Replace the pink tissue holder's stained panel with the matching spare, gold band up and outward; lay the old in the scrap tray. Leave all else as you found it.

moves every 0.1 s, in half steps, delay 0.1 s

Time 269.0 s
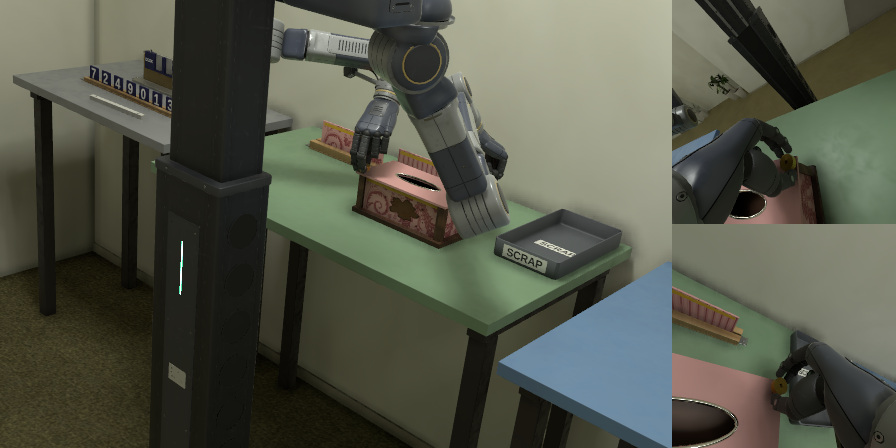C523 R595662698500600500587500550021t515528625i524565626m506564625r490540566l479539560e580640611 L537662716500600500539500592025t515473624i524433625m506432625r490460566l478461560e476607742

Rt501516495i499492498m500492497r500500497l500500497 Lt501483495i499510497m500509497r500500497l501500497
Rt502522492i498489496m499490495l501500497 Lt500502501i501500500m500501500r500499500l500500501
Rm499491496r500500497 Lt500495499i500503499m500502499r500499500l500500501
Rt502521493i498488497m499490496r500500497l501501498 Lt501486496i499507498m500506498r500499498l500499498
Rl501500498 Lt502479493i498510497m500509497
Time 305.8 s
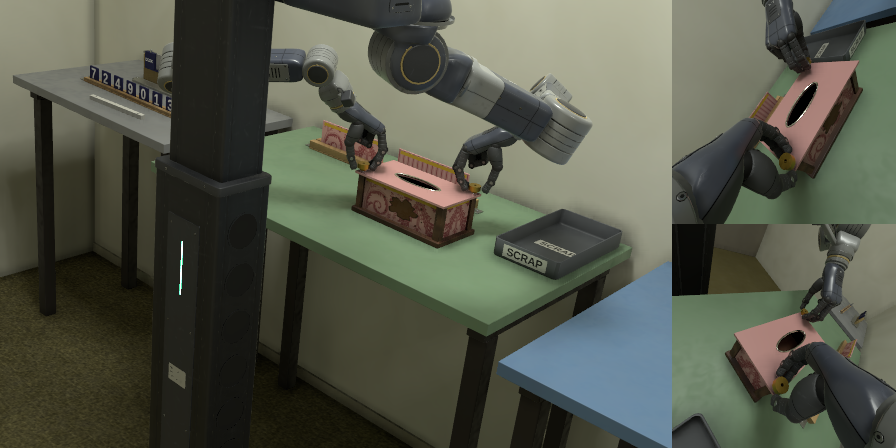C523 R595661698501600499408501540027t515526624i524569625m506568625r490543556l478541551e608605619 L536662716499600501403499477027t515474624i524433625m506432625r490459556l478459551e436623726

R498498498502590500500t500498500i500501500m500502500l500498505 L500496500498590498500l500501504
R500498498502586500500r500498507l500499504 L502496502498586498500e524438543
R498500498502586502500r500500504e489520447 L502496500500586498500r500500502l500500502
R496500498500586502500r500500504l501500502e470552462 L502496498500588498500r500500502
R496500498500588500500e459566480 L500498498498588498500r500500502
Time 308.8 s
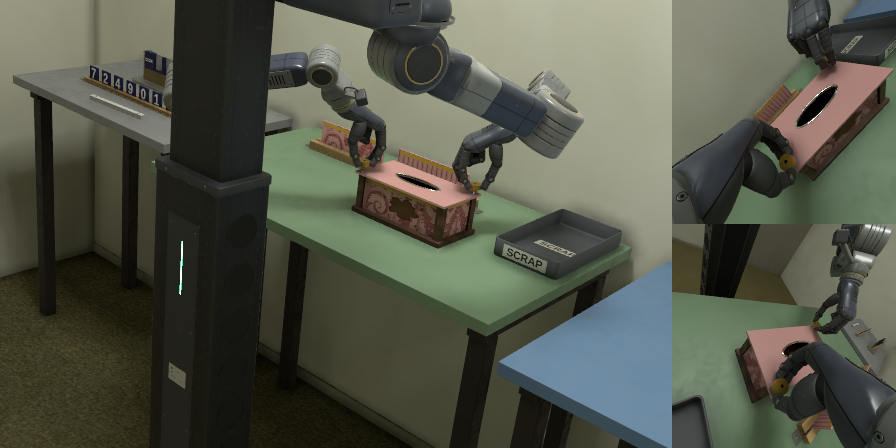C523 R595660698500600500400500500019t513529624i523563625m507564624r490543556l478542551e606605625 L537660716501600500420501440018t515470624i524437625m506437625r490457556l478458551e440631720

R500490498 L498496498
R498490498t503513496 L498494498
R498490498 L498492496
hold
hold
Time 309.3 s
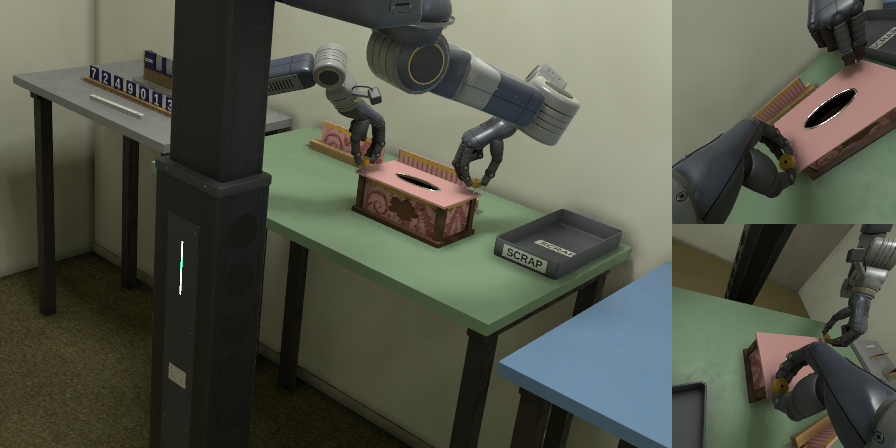C523 R595658698500600500401500488019t514529624i523563625m507564624r490543556l478542551e605601631 L537658716500600500429500430018t515470624i524437625m505437625r490457556l478458551e447636717

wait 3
R500498496 L500498498
hold
R500498498500498500500
hold
R498498498
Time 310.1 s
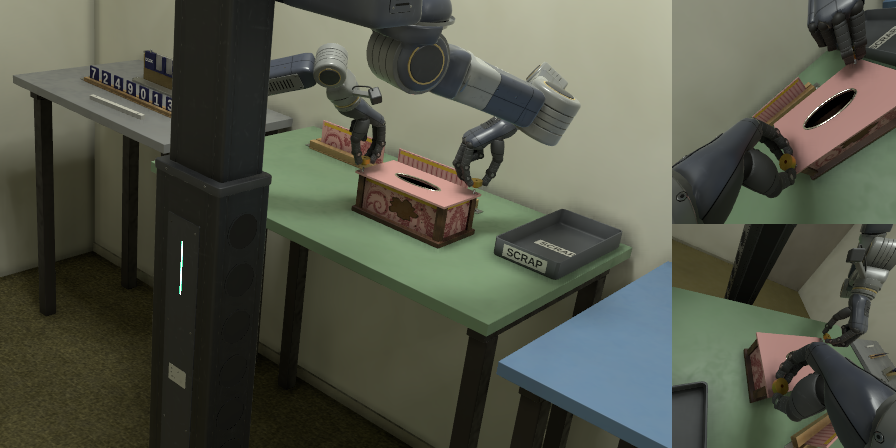C523 R595658698500600500401500487019t514529624i523563625m507564624r490543556l478542551e605601631 L537658716500600500429500430018t515470624i524437625m505437625r490457556l478458551e447636717

hold
R498498492 L498496500
R497494488 L496492508
R499488476500502500500 L495486524500502500500
R498482464500504500500 L492482544500506500500
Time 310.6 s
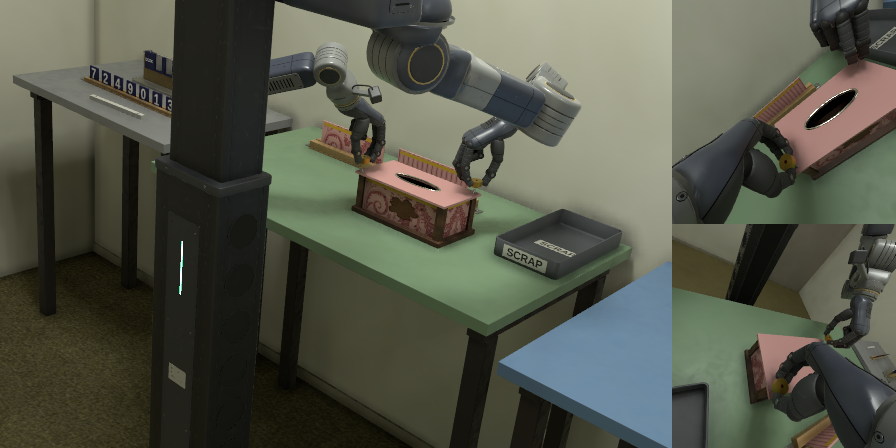C523 R595658697500600500401500487019t514529624i523563625m507564624r490543556l478542551e606602630 L537658717500600500429500430018t515470624i524437625m505437625r490457556l478458551e447635718

R495486454500522500500 L490488571500514500500
R495492450500546500500e515522409 L487496593500524500500
R497496446500562500500e508528391 L485514599500528500500
R497498444500566500500e496534388 L487538593500528498500
R495498444500564502500e486534391 L490568565500520498500
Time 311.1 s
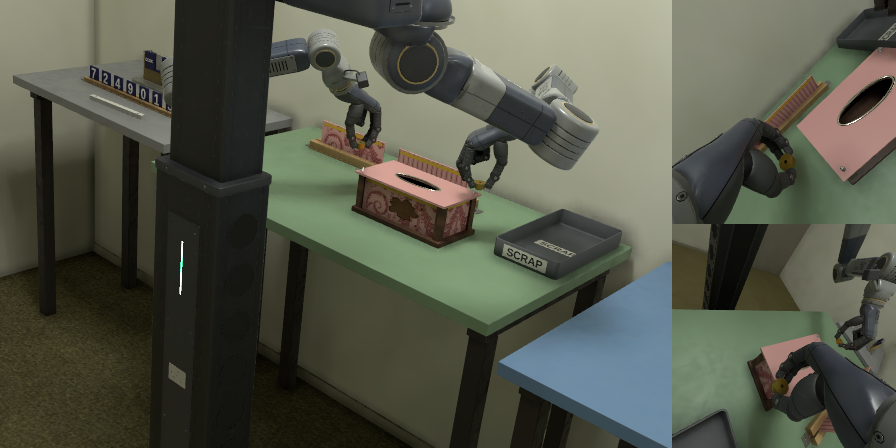C523 R594655685501600500401501517019t514529624i523563625m507564624r490543556l478542551e609606609 L534657737499600500418499442018t515470624i524437625m505437625r490457556l478458551e437627722

R495498446500564502500e476530395 L494592532
R497500448500564500500 L498598508
R497502450500564500500t503513496m499493498 L500590500
R495506454500566500500 L498564498
R496512458498564500500e446526421 L498536498t500487497
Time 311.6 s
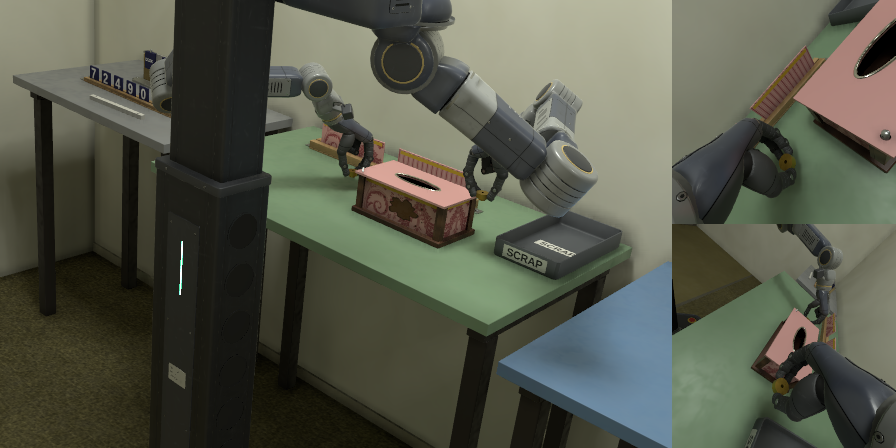C523 R594656671500600500429500570019t514529624i523563625m506564624r490543556l478542551e601615580 L533679747500600500413500450018t515470624i524437625m505437625r490457556l478458551e434631717

R496528460500554500500e442526433 L498516498
R498546460500538500500 L498510498
R496568470500522500500 L500504498
R497588484
R498590494
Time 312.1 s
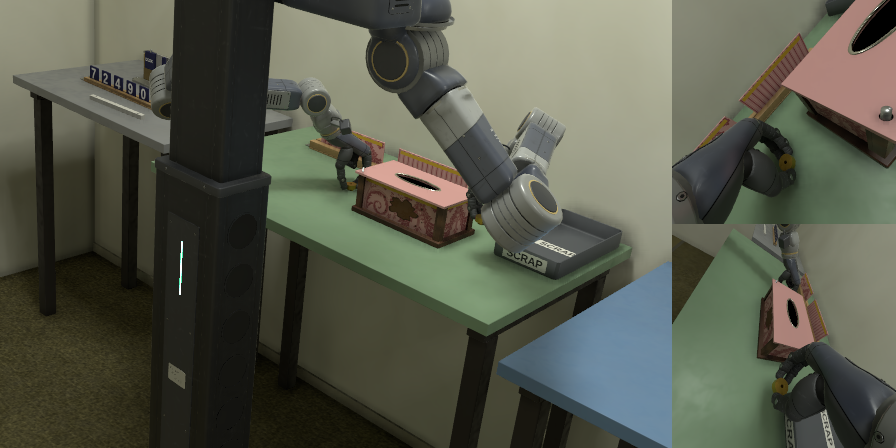C523 R593666661500600500465500594019t515529624i523563625m506563625r490543556l478542551e585624564 L533685746500600500413500450018t514470624i524438625m505437625r490457556l478458551e434633715

R500578498
R500554498
R498530496
R498514498500500500500
R498506498t501512497i500494498m500495498 Lt502488497
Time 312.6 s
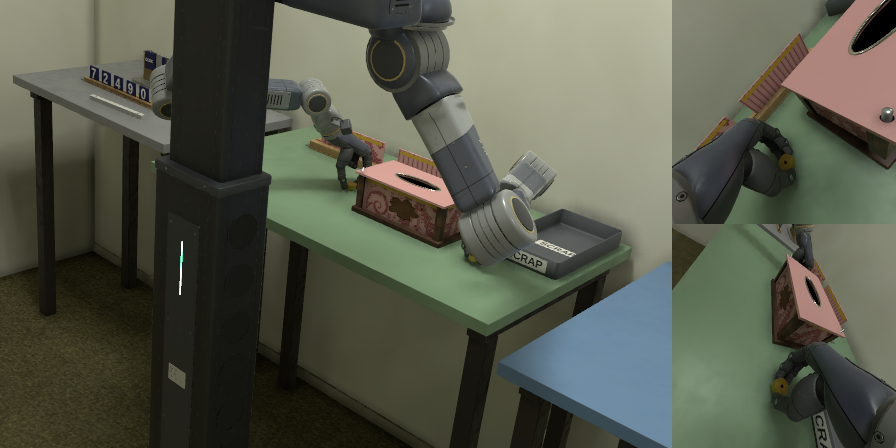C523 R593684660500600500466500594019t515529624i523563625m506563625r490543556l478542551e578630565 L533685746500600500413500450018t514470624i524438625m505437625r490457556l478458551e434633715

Rt500505499i500497499m500498499 Lt501495499i499503499m500503499
R500500500t500499500i499500500m500501500 Lt500501500i500499500m500499500
Rt500498500i499502500m500502500 Lt500501500i500498500m500498500
Rt500498500i500503500m500503500 Lt500502500i500497500m500497500
Rt500497500i500504500m500504500 Lt500503500i500496500m500496500
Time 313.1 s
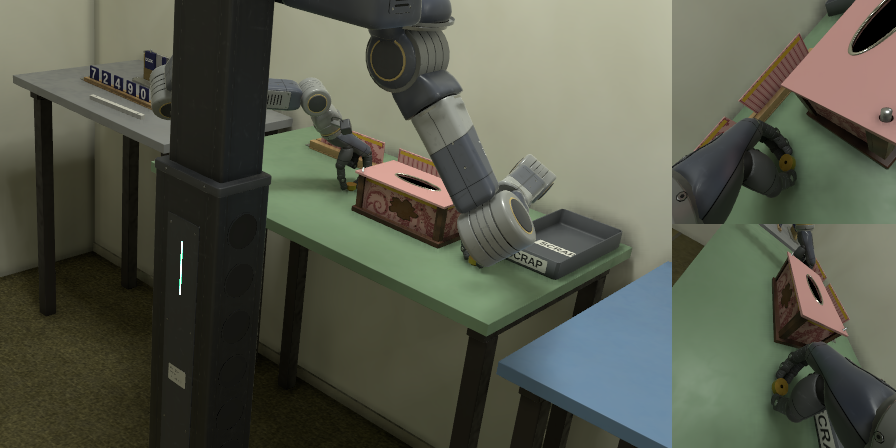C523 R593685660500600500466500594022t515527624i523564625m506565625r490543556l478542551e578630565 L533685746500600500413500450021t514472624i524436625m505435625r490457556l478458551e434633715

Rt500495500i500506500m500506500r500499502l500499501 Lt500506500i500494500m500494500r500502502l500501501
Ri500505500r500498506l500498505 Li500494500m500495500r500501504l501502505
Rr500499504l500499503 Lm501496500l500501503
Ri501502500m500502500r500497504l501499505 Lr500501506l501502504
Rr500498504l501499504 Lt501501500l501502503
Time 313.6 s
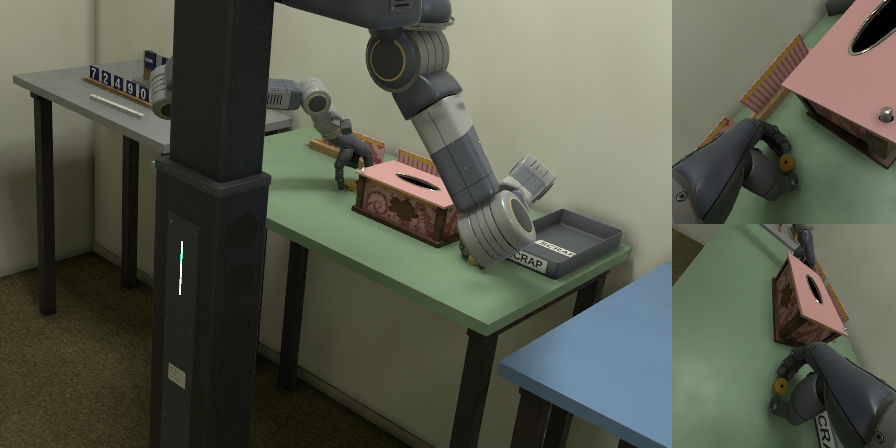C523 R593685660500600500466500594034t514522624i523571625m506571625r490542560l478540555e578630565 L533685746500600500413500450034t514478624i524429625m506428625r490458560l478460555e434633715

Lr500501505l501501503
Rr500500502 Lr500500502
Rr500500502l500500501 Lr500500502l500500501
Ll500500501
Rr500501501
R498492498 L498492500e498492506
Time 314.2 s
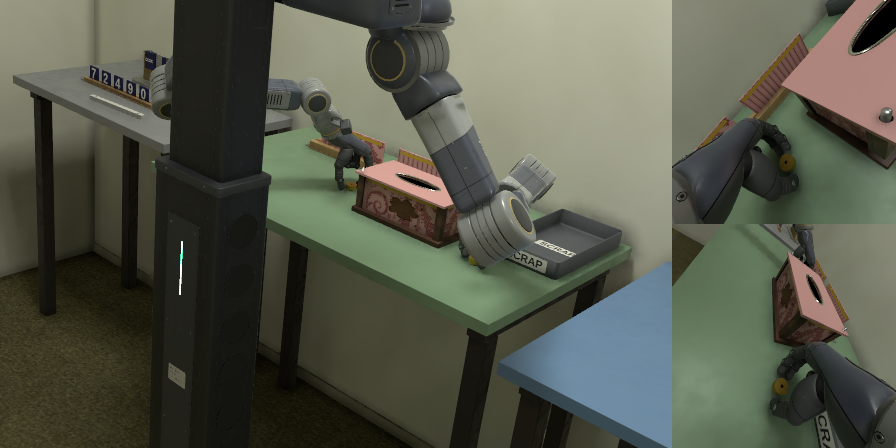C523 R593685660500600500466500594036t514521624i524572625m506573625r490540566l478539559e578630565 L533685746500600500413500450036t515479624i524428625m506427625r490460566l478462559e434633715

R498480498 L498480498t500502500i500497500m500498500e499490510
R502458498 L500458498t500511500i500489500m500490500e497488514
R504436498e526476495 L500434498t500513500i500487500m500488500e497484520
R516418497 L500414498e500474530
R530406494 L500400496t500504500m500496500e504468538
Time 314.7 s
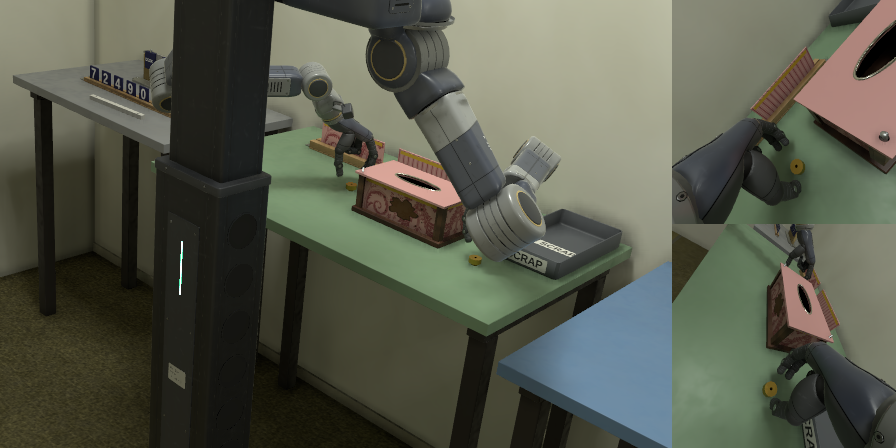C523 R594674660500600500466500594036t514521624i524572625m506573625r490540566l478539559e581627564 L533674746500600500414500450057t515489624i524417625m506417625r490460566l478461559e433630718

R538404494 L515404483500496500500e522474541
R540406494 L536418466500492500500e548482543
R536418494 L559448451500488500500e574496538
R530434494 L575480438500484500500e594508527
R520454495 L580500429500482500500e605512516
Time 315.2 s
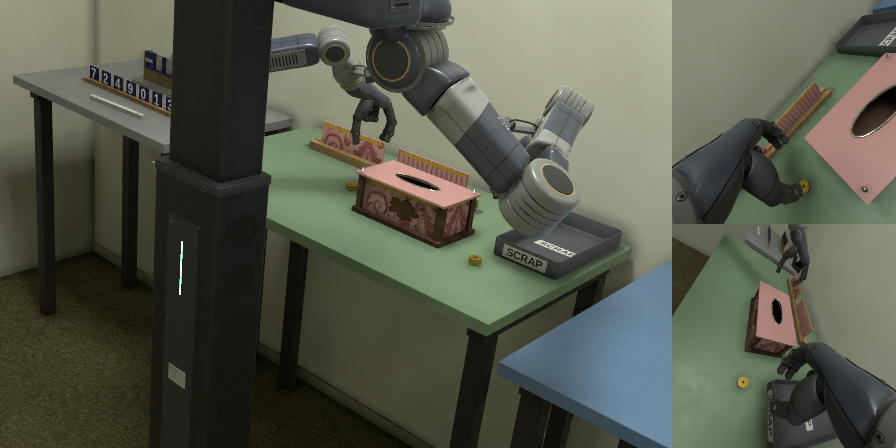C523 R605649659500600500465500594036t514521624i524572625m506573625r490540566l478539559e593615564 L545654736500600500418500442062t515492624i524415625m506415625r490460566l478461559e448625729

R512470495 L580506429502482500500e611510510
R504484498 L580506431502482500500e612506502
L576508434500482500500e610500494
L567506442500484498500e596496489
L555504453500488498500e577494488
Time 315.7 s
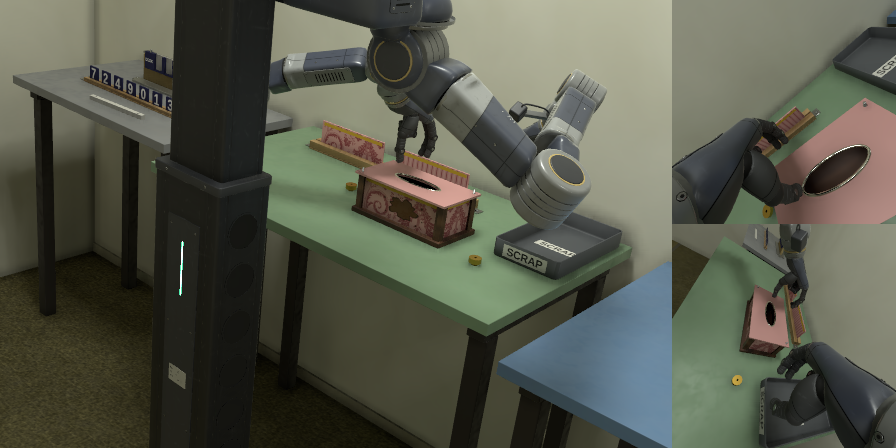C523 R607645658500600500466500594036t514521624i524572625m506573625r490540566l478539559e595612564 L565656720500600500428500430062t515492624i524414625m506415625r490460566l478461559e472626730

L538502466500492500500
L523502477500496500500
L509500489
hold
hold
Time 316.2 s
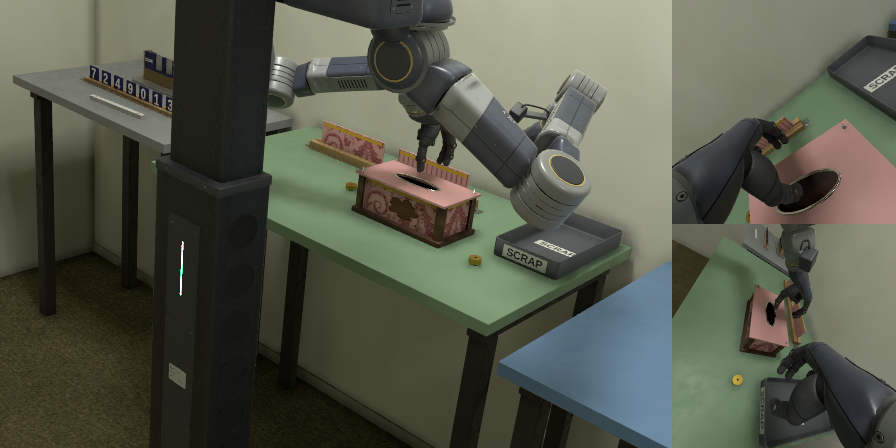C523 R607645658500600500466500594036t514521624i524572625m506573625r490540566l478539559e595612564 L573657714500600501432500427062t515492624i524414625m506415625r490460566l478461559e486625727

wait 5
L496498500
hold
hold
L496506502
L496512502
L496522504
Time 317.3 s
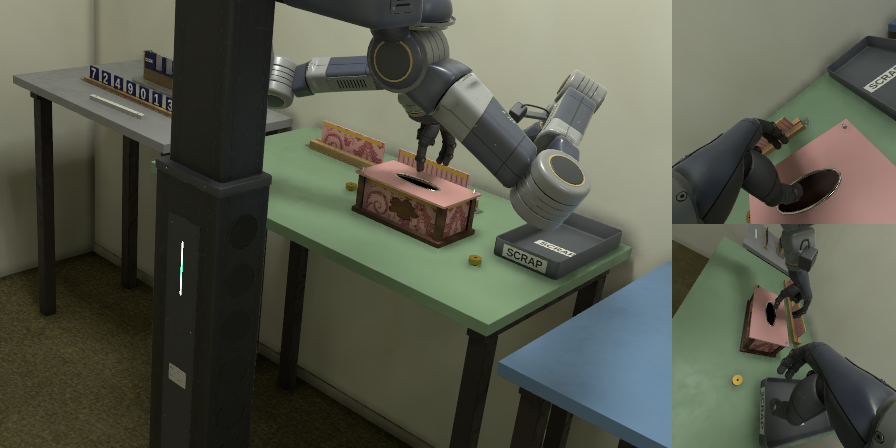C523 R607645658500600500466500594036t514521624i524572625m506573625r490540566l478539559e595612564 L573658714500600500432500427062t515492624i524414625m506415625r490460566l478461559e485626727

L496528504
L496530504
L496526502
L496516500
L498508500
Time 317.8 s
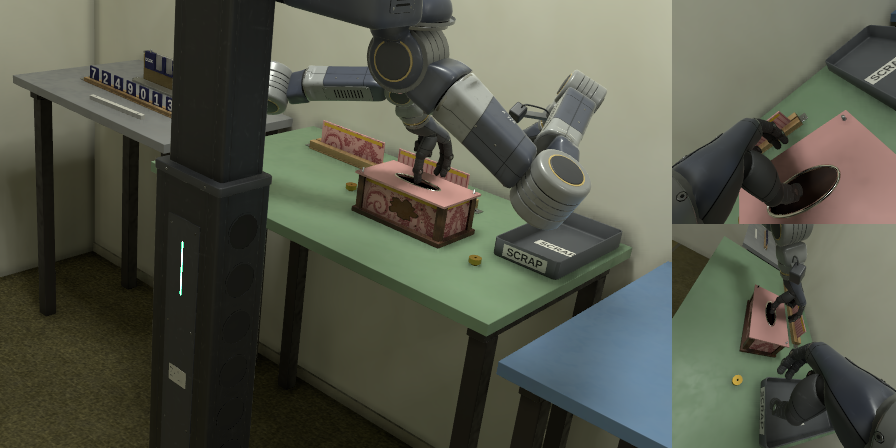C523 R607645658500600500466500594036t514521624i524572625m506573625r490540566l478539559e595612564 L572665715500600500432500427062t515492624i524414625m506415625r490460566l478461559e482629725

L498504500
hold
hold
Lt500495500i500505500m500504500
Lt500494500i500506500m500505500
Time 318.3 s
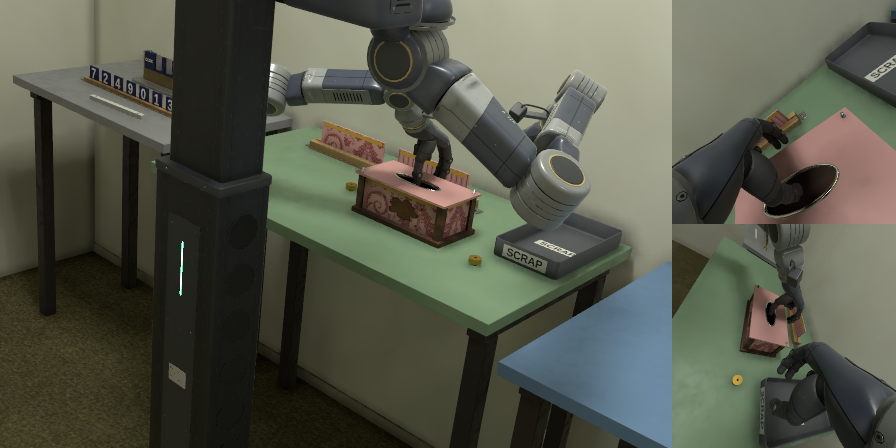C523 R607645658500600500466500594036t514521624i524572625m506573625r490540566l478539559e595612564 L572666715500600500432500427060t515491624i524416625m506416625r490460566l478461559e482629725

Li500506500m500505500
Lt500496500i500505500m500505500
Lt500496500i500505500m500505500
Lt500496500i500505500m500505500
Lt500496500i500504500m500505500
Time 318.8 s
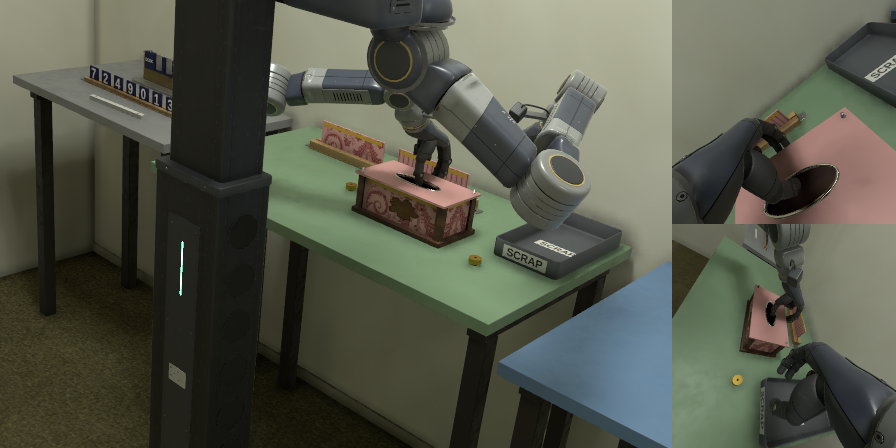C523 R607645658500600500466500594036t514521624i524572625m506573625r490540566l478539559e595612564 L572666715500600500432500427045t515484624i524424625m506423625r490460566l478461559e482629725

Lt500501500i500499500m500501500
Lt500492499i499503500m500503499r500500499l501499500
Lt501482497i499507499m500507498r500500497l501499498
Lt502476495i499511498m499511497
Lt502478495r500500497l501500497
Lt502477495i499512498m499513497r500500497
Lr500500497l500500498
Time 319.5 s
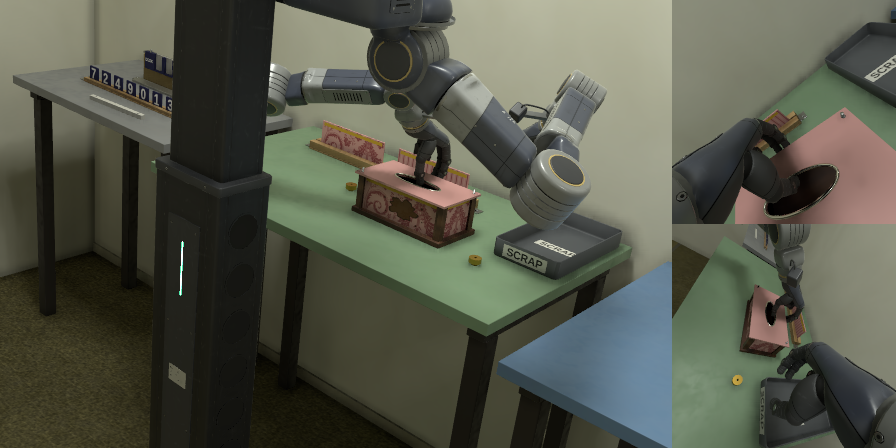C523 R607645658500600500466500594036t514521624i524572625m506573625r490540566l478539559e595612564 L572666715500600500432500427041t515481624i524425625m506425625r490460563l479461556e482629725

Li499512498r500500497l500500498
hold
Lm500512496r500499497l500499498
L498496500
L498494498
L500494498r500499498l500499498
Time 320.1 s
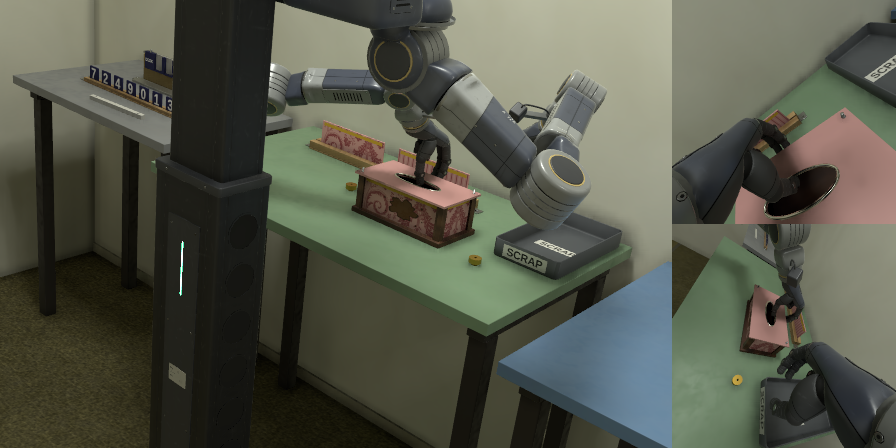C523 R607645658500600500466500594036t514521624i524572625m506573625r490540566l478539559e595612564 L572665715500600500432500427040t515482624i524426625m506426625r490459558l478460553e482629725

L498494500
L496492500
L494492502t501476494r500498499l500499500
L496492502e498494508
L496492500e500492508
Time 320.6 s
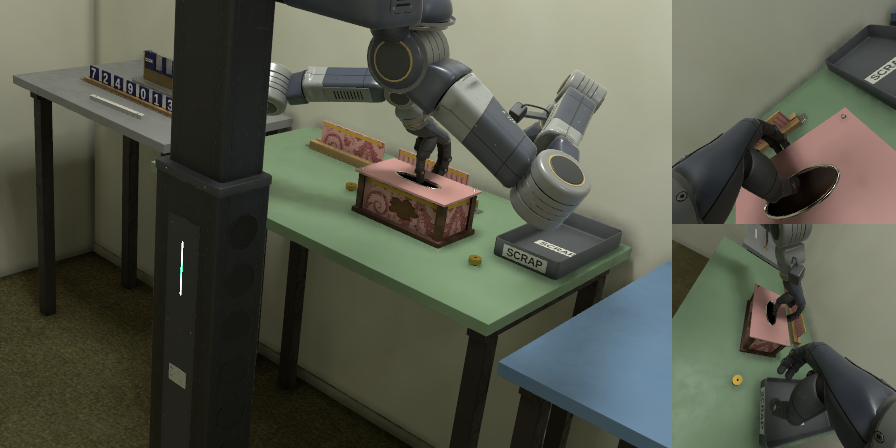C523 R607645658500600500466500594036t514521624i524572625m506573625r490540566l478539559e595612564 L572664715500600501432500427040t515482624i524426625m506426625r490457556l478458551e482628726

L498492498
L500492498
L500492498
L498490500
L496488500
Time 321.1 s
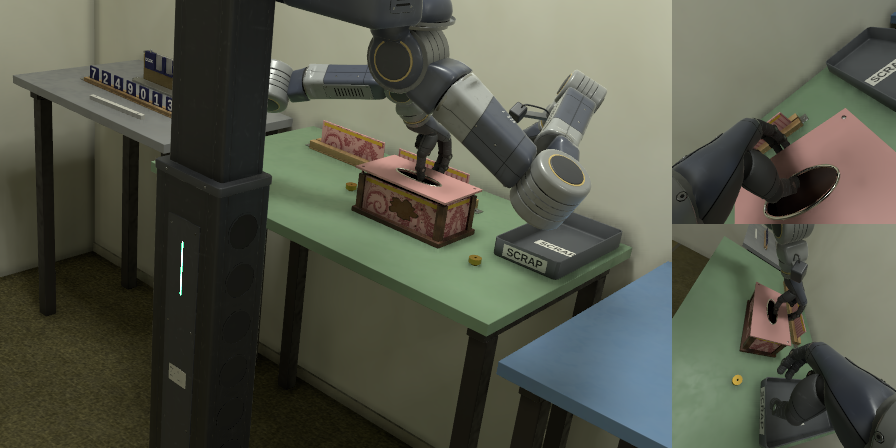C523 R607645658500600500466500594036t514521624i524572625m506573625r490540566l478539559e595612564 L573662715500600501432500427040t515482624i524426625m506426625r490457556l478458551e483627726

L496484500
L496484500
L498490500
hold
L496498500
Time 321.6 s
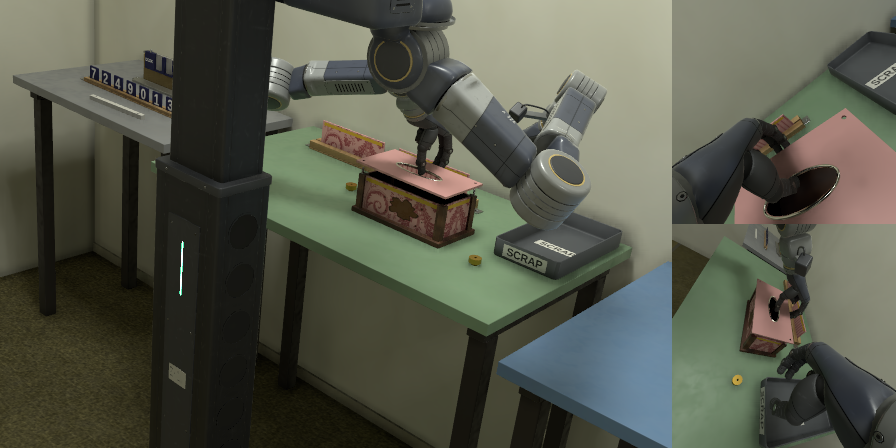C523 R607645658500600500466500594036t514521624i524572625m506573625r490540566l478539559e595612564 L573659715500600501432500427040t515482624i524426625m506426625r490457556l478458551e484626727

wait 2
L498498500
Rt501504500i500497500m500497500 L498496500t501478495i499510498m500511497
Ri500496500m500496500 L498490500t501481496i499509498m500509497
Rt500504500i500496500 L494480500t501483497i499508499m500508498
Rt500503500i500496500m500496500 L482466509t501484497i500507499
R496498502t500499500i500501500m500501500 L467458522t501485497m500507498
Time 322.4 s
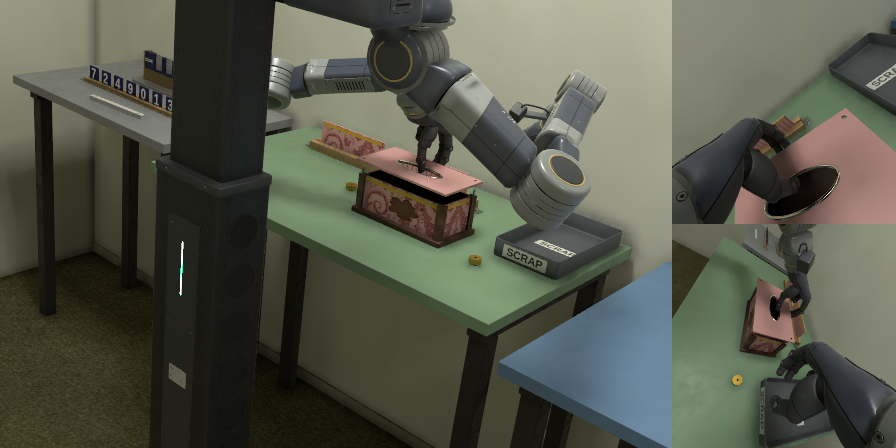C523 R607645658500600500466500594028t515525624i524568625m506569625r490540566l478539559e595612564 L572657715500600500432500427041t515482624i523426625m506426625r490457556l478458551e484626727

R488500509500506500500t500504499i499499500m500499500r500500499l500500499 L442470541t501486497e443498519
R477502517500512500500t500502500i500498500m500498500r500500501l501500500 L421484556i499506499e413506515
R458508530500524500500t500502500i500499500m500499500r499500500 L409490563t501487498e398510506
R440512543500536498500t500505499i500497499m500497499r500500498l500500499 L409492563498502500500m499506498e398508498
R425514556500546498500t500499500i500501500m500501500r500500501l500500501 L409492563e399506490
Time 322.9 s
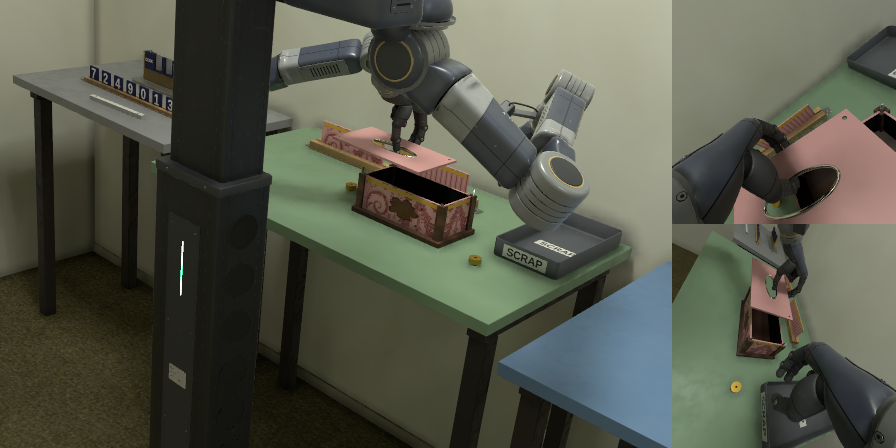C523 R602646662500600499475500597023t515528624i524566625m506567625r490540566l479539559e594614565 L556651727500600501432501427041t515482624i524426625m507426625r490457556l478458551e467626730

R417516565502550500500t500503500i500499500m500499500r500500499l500500499 L411492563500500500500e403502483
R414518567502554500500t500498501i500500501m500500501r500500501l500500501 L411492563m500506499e407498477
R416518567502556500500t500501500e496560602 L409492563t500487498e412496473
R416516569502556500500t500498501 L409492563e418492468
R416516567502554500500 L411492563e424488468
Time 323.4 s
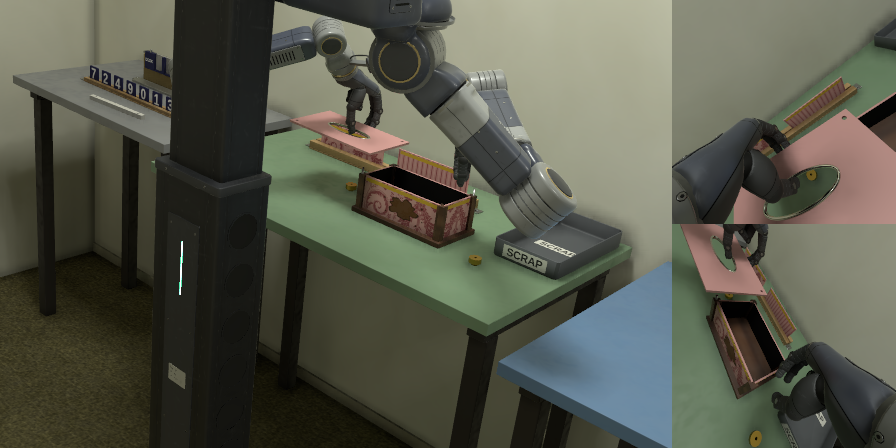C523 R581651679500600500521500598021t515530624i524565625m506566625r490540566l478539560e595625582 L532649744501600500431501427041t515482624i524426625m506426625r490457556l478458551e440627724

R421516564502554498500 L413492561e432486468
R425516560500550498500 L415492561e440486467
R437520548500542500500 L415490559e448484469
R450526535502532500500 L417490557e454484472
R471526520502518500500 L429492548e465486480
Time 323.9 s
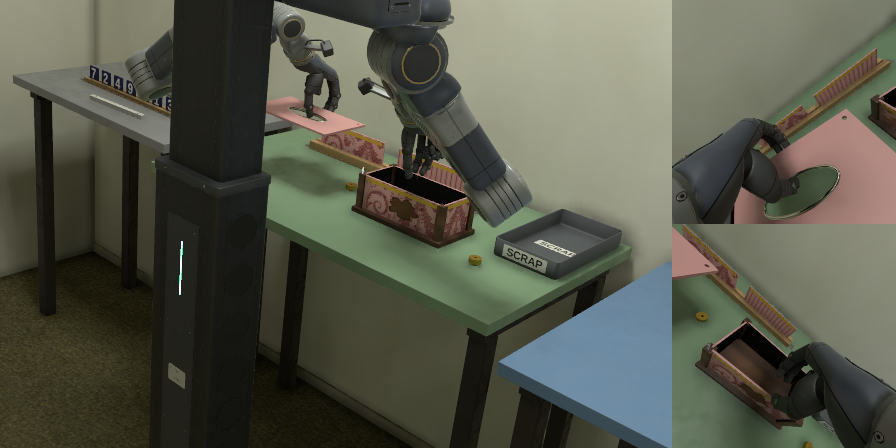C523 R560656696500600500563500578022t515528625i524565626m506566625r490540566l478539560e587634616 L509647761501600500431500427041t515482624i524426625m506426625r490457556l478458551e422624715

R488520507 L444492537e475488487
R500512498 L463494526e486490493
R502504496 L479496515e492494496
L490498505
hold
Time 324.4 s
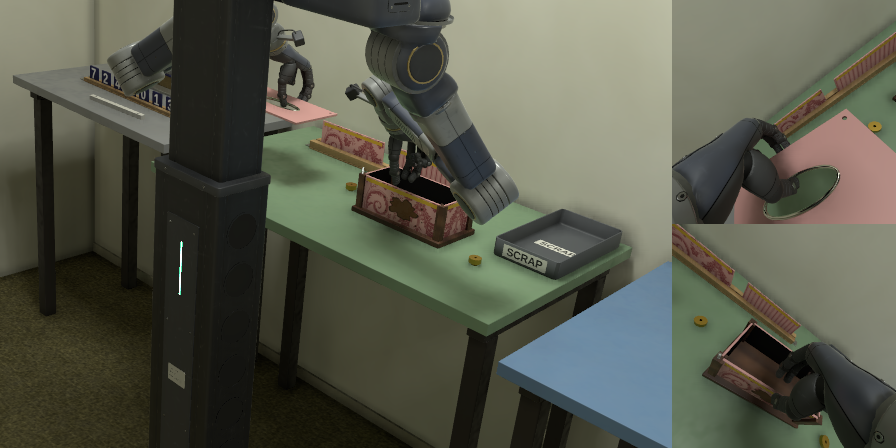C523 R557661699500600500569500572022t515528625i524565626m506566625r490540566l478539560e583636620 L495646771501600500431500427041t515482624i524426625m506426625r490457556l478458551e416621711

hold
hold
hold
Lt502488498
hold
R502500496 L502496496
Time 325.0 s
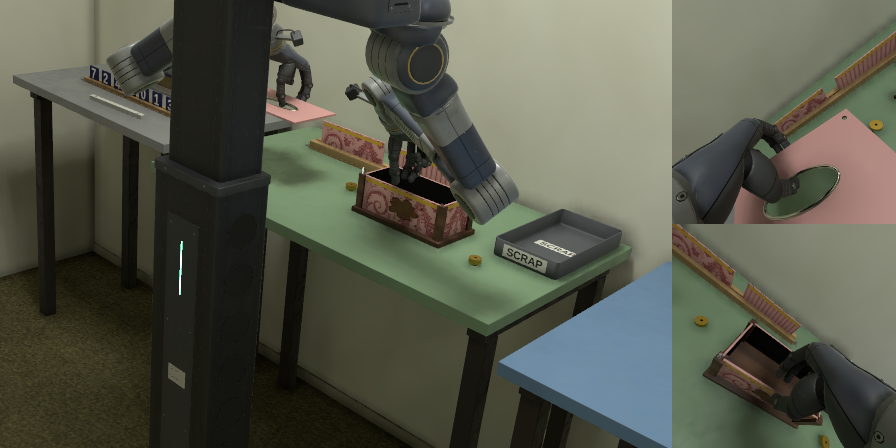C523 R556661699500600500569500573022t515528625i524565626m506566625r490540566l478539560e583636620 L495646771500600500432500427041t515482624i524426625m506426625r490457556l478458551e416621711

R504500496 L504496494
R502498496
hold
L500498498
hold
R502502498
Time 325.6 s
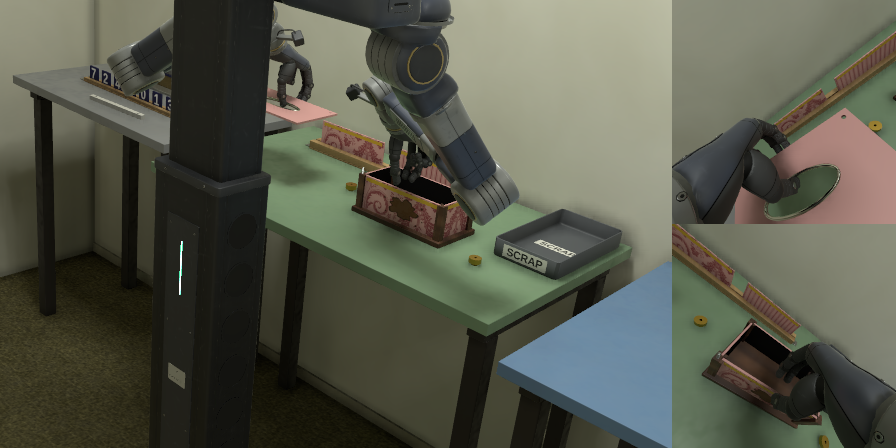C523 R557661699500600500569500573022t515528625i524565626m506566625r490540566l478539560e583636620 L495646771500600500432500427041t516482624i524426625m506426625r490457556l478458551e416621711

R502506496
R502514494
R502522494
R502528496
R502530498500500498500
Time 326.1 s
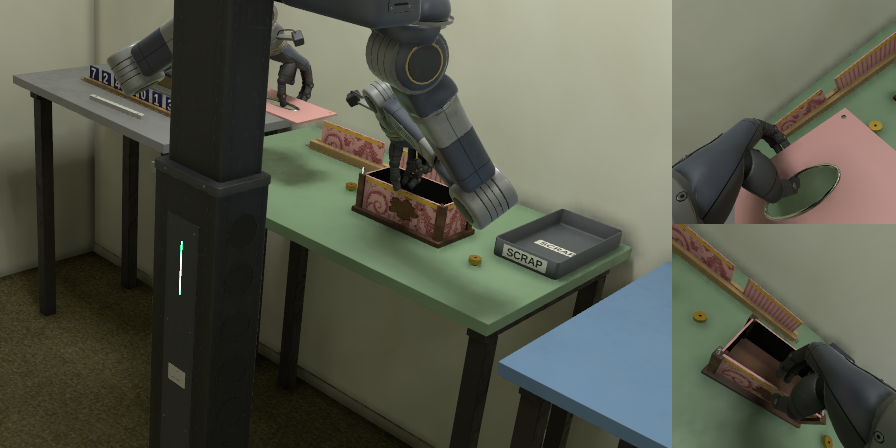C523 R557664698500600500569500573022t515528625i524565626m506566625r490540566l478539560e583637618 L495646771500600500432500427041t516482624i524426625m506426625r490457556l478458551e416621711

R502530496 Lt500487498
R500524496
R500516498
R500508498
R500504498
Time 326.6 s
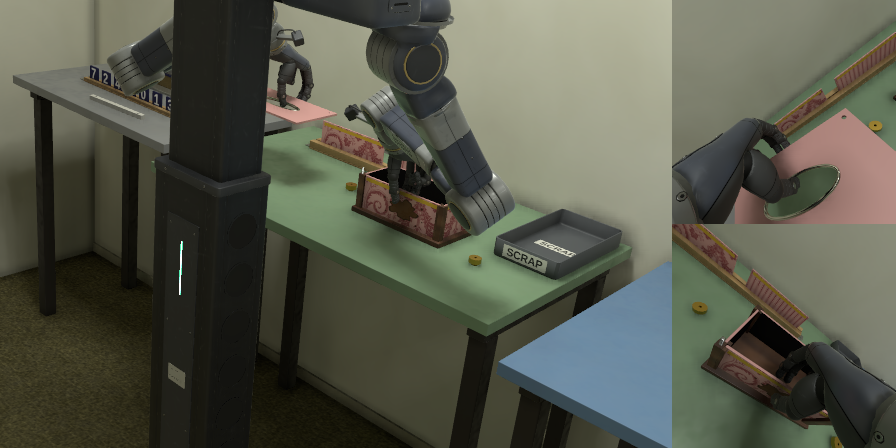C523 R557671698501600500569500573022t515528625i524565626m506566625r490540566l478539560e581639615 L495646771500600500432500427041t515482624i524426625m506426625r490457556l478458551e416621711

hold
hold
Rt500506500i500495500m500495500
hold
Rt500506500i500494500m500495500
Rt500506500i500494500m500495500
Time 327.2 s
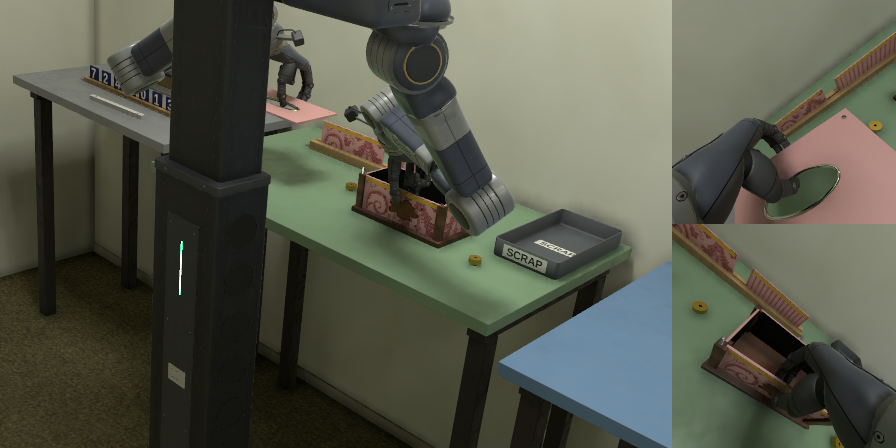C523 R557671698501600500569500573014t515532625i524562626m506562625r490540566l478539560e581639614 L495646771500600500432500427041t515482624i524426625m506426625r490457556l478458551e416621711

Rt500506500i500494500m500495500
Rt500506500i500494500m500495500
Rt500501499i500494500m500495500
Rt500500499m500495500
Rt500508498i499496498m500499499
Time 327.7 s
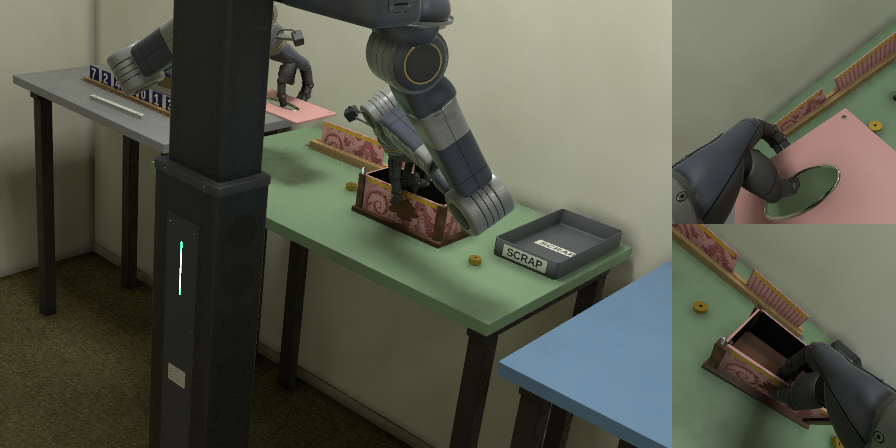C523 R557671698501600500569500573002t515537625i524554626m506555625r490540566l478539560e581639614 L495646771500600500432500427041t515482624i524426625m506426625r490457556l478458551e416621711

Rt503529489i497489495m500492495r500500498l501500498
Rt506545476i494481490m499484490r500500497
Rt508550467i493475486m498480486r500500497l501500497
Rt508548467m498479486r500500497
Ri492474486r500500497l501500498
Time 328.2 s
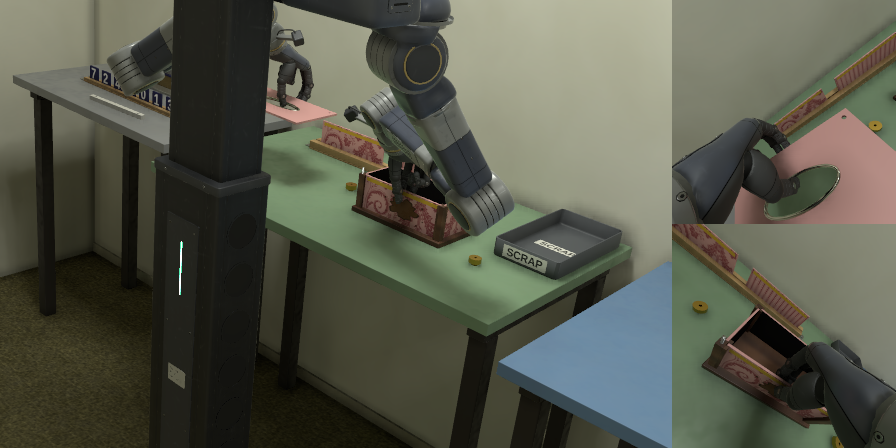C523 R557671698501600500569500573000t515540625i525552626m506553625r490540563l479539557e581639614 L495646771500600500432500427041t515482624i524426625m506426625r490457556l478458551e416621711

Rt508548468i493474485r500500497l500500498 Lt499488498
Rr500500497l500500498
hold
R500498496r500501497l500501498
R500496496
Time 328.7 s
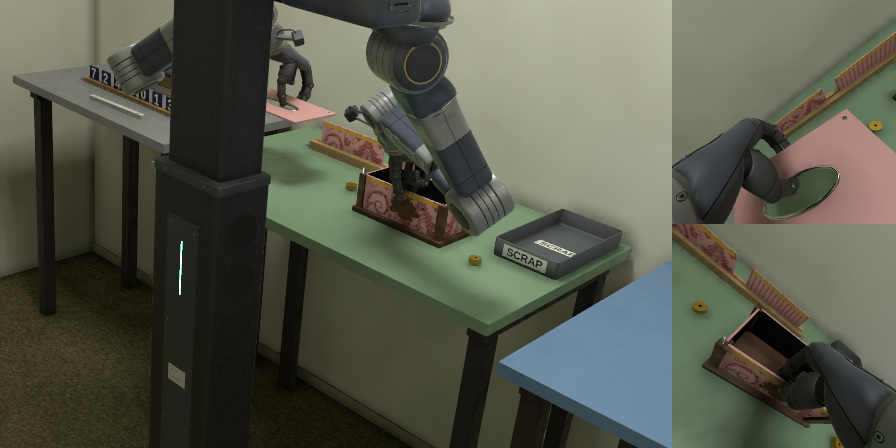C523 R557671698501600500569499573000t515541625i524553626m506553624r490540559l479539554e581639614 L495646771500600500432500427041t514482624i524426625m506426625r490457556l478458551e416621711

R500490496
R500484496r499501499l500501498e508492508
R500476498
R500464498
R500452498r500502499 Lt502488498
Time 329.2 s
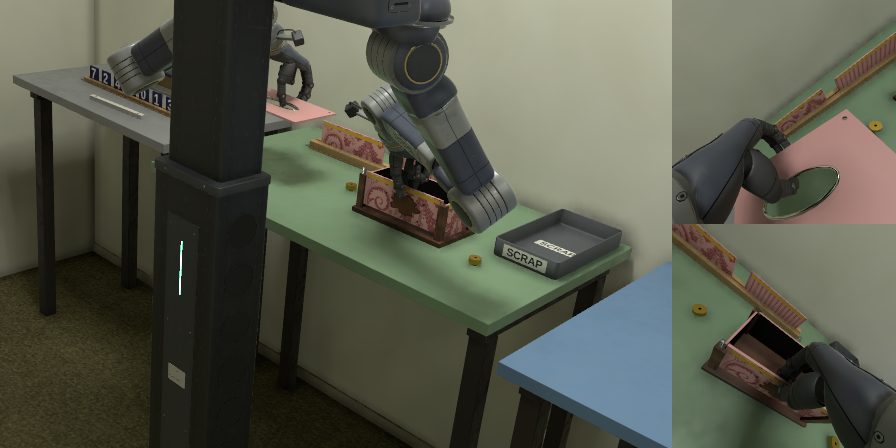C523 R557668698501600500569499573000t515541624i524553626m506553624r490541557l478541551e582638616 L495646771500600500432500427041t514482624i524426625m506426625r490457556l478458551e416621711

R500440498
R500434496e516480533
R500434496e518476535
R502440498
R500452498
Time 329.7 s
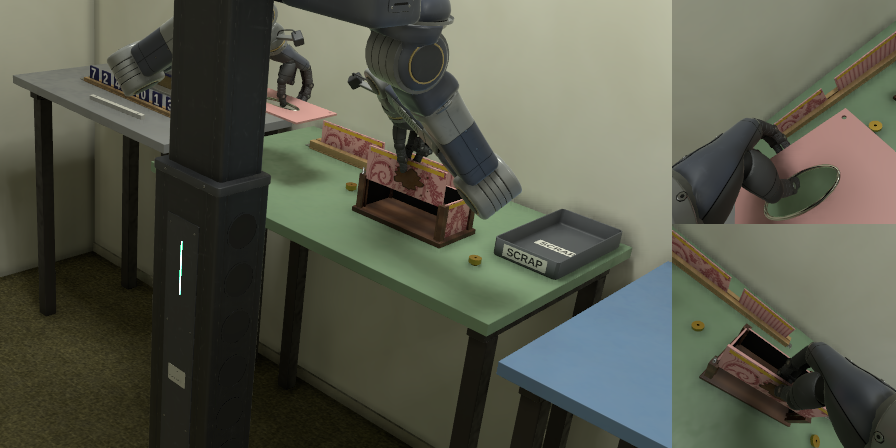C523 R557653698501600500569499573000t515541624i524553626m506553624r490543556l478541551e585634623 L495646771500600500432500427041t515482624i524426625m506426625r490457556l478458551e416621711

R500464498
R500476498
R500484498
hold
R502498496
